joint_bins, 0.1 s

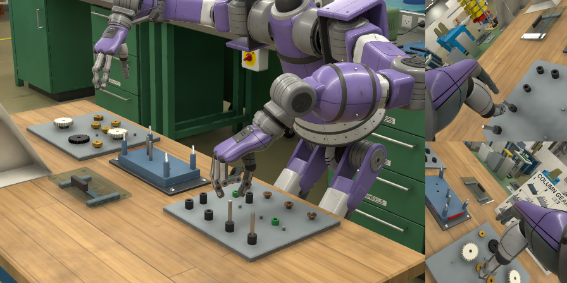R joints 111 76 -69 122 82 -68 22, 479 -247 174, 1 0 -100, 90 43 1, 96, tips 15 -12 123, 24 106 124, 6 106 125, -10 41 66. L joints 103 69 -72 87 91 -54 -10, 587 356 100, 4 -2 -100, -91 42 -4, 14, tips 15 -26 124, 15 -66 126, 7 -44 74, -10 -40 66. Torso joints 403. Base. Camera 1408 1310 662, -59 -73 -34, -78 63 1

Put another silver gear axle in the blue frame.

125 131 127 128 128 131 126 255 128 128 128 128 128 128 128 128 128 128 128 128 128 128 128 128 128 128 128 29 128 129 129 128 125 129 128 128 128 128 128 128 128 128 128 128
